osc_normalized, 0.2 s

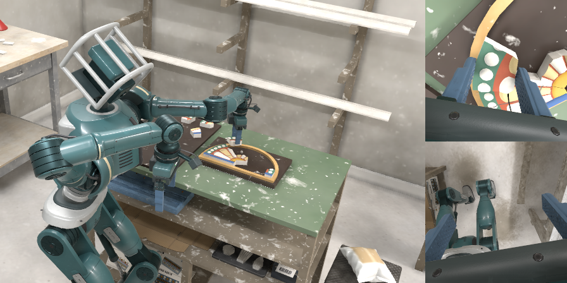R 321 -264 1137, 0 0 -100, 0 -100 0, 110. L 416 535 903, 0 -1 -100, 39 -92 1, 50. Base. Camera 609 -1355 1965, -13 86 -50, 98 20 8

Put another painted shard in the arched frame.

[0.000, 0.000, 0.000, 0.000, 0.000, 0.000, -1.00, 0.003, 0.000, -0.005, 0.002, 0.003, -0.012, 0.26, 0.000, 0.000, 0.000]
